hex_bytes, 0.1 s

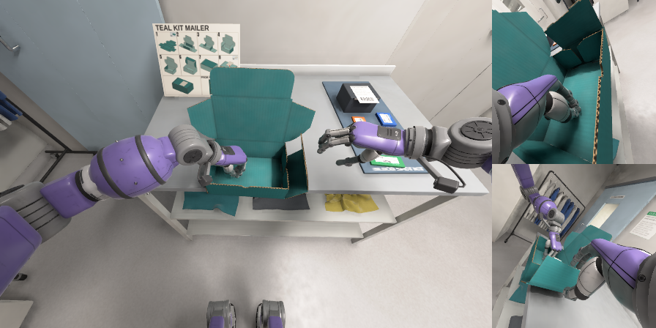R 219 353 280, -42 87 24, -80 -48 34, 48, tips 15 17 124, 24 80 125, 6 81 124, -10 40 65. L -36 490 311, -2 100 5, -87 0 -50, 0, tips 15 -46 123, 22 -50 124, 5 -47 123, -10 -43 56. Base. Head 0 54. Camera 1327, 0 81 58, 100 0 0

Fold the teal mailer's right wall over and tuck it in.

8018058637397E881485D80080080080080080080080D80A800800800800800800800800800FFF800800800800800800800800800800800800800800800800800
